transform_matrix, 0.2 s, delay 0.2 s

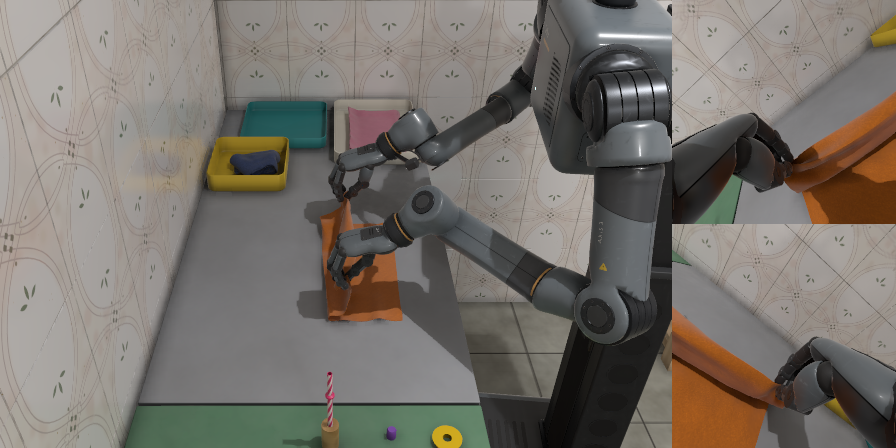R 488 -158 919, 25 3 -97, 96 12 25, 0, tips 17 44 121, 24 58 124, 6 57 124, -13 52 121. L 461 120 918, 25 3 -97, -96 -12 -25, 0, tips 17 -43 121, 24 -56 124, 6 -54 124, -13 -50 121. Base. Camera 379 1099 1734, 8 -81 -58, -99 -10 0
right matrix: -0.120 0.962 0.247 0.488 0.993 0.117 0.026 -0.158 -0.004 0.248 -0.969 0.919; gripper: 0.000; thumb: 0.017 0.044 0.121; index: 0.024 0.058 0.124; middle: 0.006 0.057 0.124; ring: -0.013 0.052 0.121
left matrix: 0.120 -0.962 0.246 0.461 -0.993 -0.116 0.030 0.120 0.000 -0.248 -0.969 0.918; gripper: 0.000; thumb: 0.017 -0.043 0.121; index: 0.024 -0.056 0.124; middle: 0.006 -0.054 0.124; ring: -0.013 -0.050 0.121
base: 0.000 0.000 0.000

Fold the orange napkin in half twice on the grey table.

right matrix: -0.121 0.946 0.302 0.464 0.993 0.117 0.031 -0.162 -0.006 0.304 -0.953 0.897; thumb: 0.020 0.066 0.111; index: 0.023 0.041 0.117; middle: 0.006 0.051 0.121
left matrix: 0.119 -0.946 0.302 0.438 -0.993 -0.114 0.036 0.116 0.000 -0.304 -0.953 0.896; thumb: 0.021 -0.064 0.111; index: 0.023 -0.040 0.117; middle: 0.006 -0.047 0.121; ring: -0.013 -0.051 0.121
